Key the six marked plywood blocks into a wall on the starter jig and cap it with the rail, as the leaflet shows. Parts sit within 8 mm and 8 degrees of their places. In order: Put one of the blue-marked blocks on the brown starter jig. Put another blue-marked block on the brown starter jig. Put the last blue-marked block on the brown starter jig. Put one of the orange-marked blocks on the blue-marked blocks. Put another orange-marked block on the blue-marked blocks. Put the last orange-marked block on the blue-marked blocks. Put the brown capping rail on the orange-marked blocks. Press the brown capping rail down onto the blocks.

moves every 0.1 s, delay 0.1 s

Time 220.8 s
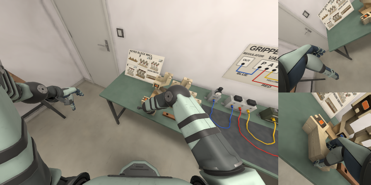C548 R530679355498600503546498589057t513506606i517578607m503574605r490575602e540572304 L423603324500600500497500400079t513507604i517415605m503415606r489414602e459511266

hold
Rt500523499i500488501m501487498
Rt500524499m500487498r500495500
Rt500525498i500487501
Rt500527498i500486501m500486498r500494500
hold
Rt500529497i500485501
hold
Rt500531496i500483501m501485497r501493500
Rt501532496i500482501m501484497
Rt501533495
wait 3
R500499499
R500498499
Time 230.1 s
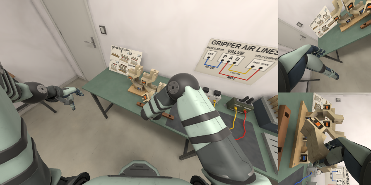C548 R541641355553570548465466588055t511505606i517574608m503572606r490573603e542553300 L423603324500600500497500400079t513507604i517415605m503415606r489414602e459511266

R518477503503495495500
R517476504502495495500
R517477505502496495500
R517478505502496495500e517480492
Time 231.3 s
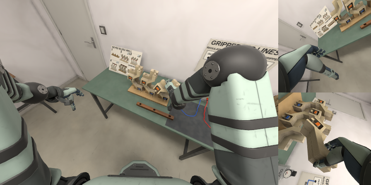C548 R563616365556546569435474571055t511505606i517574608m503572606r490573603e548531289 L423603324500600500497500400079t513507604i517415605m503415606r489414602e458511266

R507492510504491490500e488509504
R505495509504491491500e490513508
R504496509504491491500e492516511
R502498509504491490500e494519512
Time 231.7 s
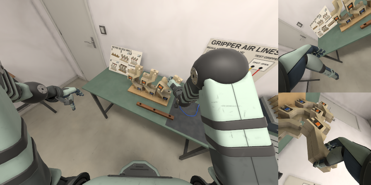C548 R566612369553534578423481561055t512505606i517574608m503572606r490573603e543535291 L423603324500600500497500400079t513507604i517415605m503415606r489414602e459511266

R501500509504491490500e496520513
R502501509503491490500e499522513
R502500510504491491500e503521513
R501501512504491491500e507520512
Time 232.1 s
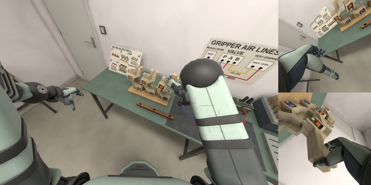C548 R567612374546523586413491549055t512505606i517574608m503572606r490573603e542544296 L423603324500600500497500400079t513507604i517415605m503415606r489414602e459511266

R498501513504491491500e511516511
R494502512503494494500e514507507
R490502511502497497500e514500503
R490501508
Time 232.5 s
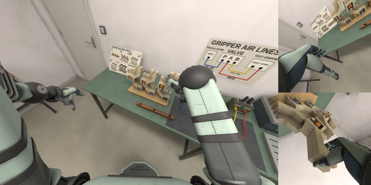C548 R565614380539514591408499540055t512505606i517574608m503572606r490573603e547548299 L423603324500600500497500400079t513507604i517415605m503415606r489414602e458511266

R492500504
hold
hold
hold
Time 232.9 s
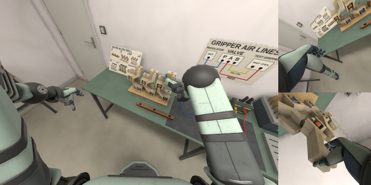C548 R562614382539514591408500539055t512505606i517574608m503572606r490573603e547547299 L423603324500600500497500400079t513507604i517415605m503415606r489414602e459511266

R501499499500500500500
hold
hold
R500498498
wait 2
R499500499
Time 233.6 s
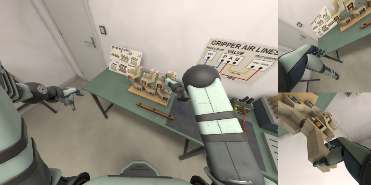C548 R562614383539514591408500539055t512505606i517574608m503572606r490573603e547547299 L423603324500600500497500400079t513507604i517415605m503415606r489414602e459511266

R499501500
R499502500
R498501500
R498500500i500487500
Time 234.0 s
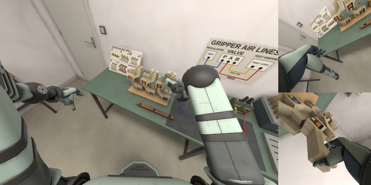C548 R562615383539514591408500539055t512505606i517574608m503572606r490573603e547548299 L423603324500600500497500400079t513507604i517415605m503415606r489414602e458511266

R499500499501500500500
hold
hold
hold
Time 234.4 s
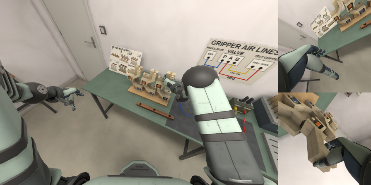C548 R562616383539513591408500539055t512505606i517574608m503572606r490573603e547548299 L423603324500600500497500400079t513507604i517415605m503415606r489414602e458511266

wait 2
R499499499
R499500499
R499501499
hold
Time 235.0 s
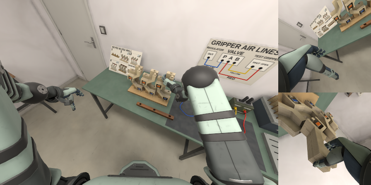C548 R561616384539513591408500539055t512505606i517574608m503572606r490573603e547549299 L423603324500600500497500400079t513507604i517415605m503415606r489414602e459511266

R500500498
R500500498
R500501499
R500501499
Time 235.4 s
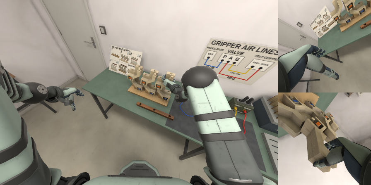C548 R561617384539513591408500539055t512505606i517574608m503572606r490573603e547549300 L423603324500600500497500400079t513507604i517415605m503415606r489414602e458511266

hold
R500501498
R500501499
R500500499
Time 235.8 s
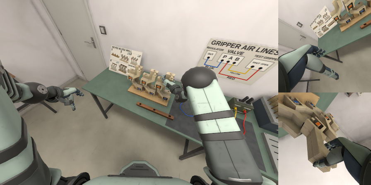C548 R561618384539513591408500539055t512505606i517574608m503572606r490573603e548550300 L423603324500600500497500400079t513507604i517415605m503415606r489414602e458511266

R500500498
R500500498
R500500498
R500500499
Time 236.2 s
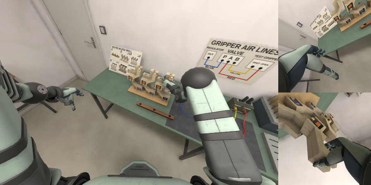C548 R561619384539513591408500539055t512505606i517574608m503572606r490573603e548551300 L423603324500600500497500400079t513507604i517415605m503415606r489414602e458511266

hold
R500500498
R500500498
R500500498
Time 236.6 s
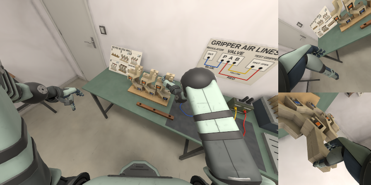C548 R561619384539513591408500539055t512505606i517574608m503572606r490573603e548551300 L423603324500600500497500400079t513507604i517415605m503415606r489414602e458511266

hold
R500500498
hold
R500500498
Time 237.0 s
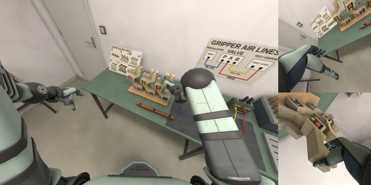C548 R561620384539513591408500539055t512505606i517574608m503572606r490573603e548551301 L423603324500600500497500400079t513507604i517415605m503415606r489414602e458511266

R500500499
R500500499
R500500498
R500501498
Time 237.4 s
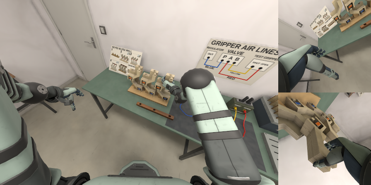C548 R561620384539513591408500539055t512505606i517574608m503572606r490573603e548552301 L423603324500600500497500400079t513507604i517415605m503415606r489414602e458511266

R500501499
R500501499
R500502499
hold
R500502499
hold
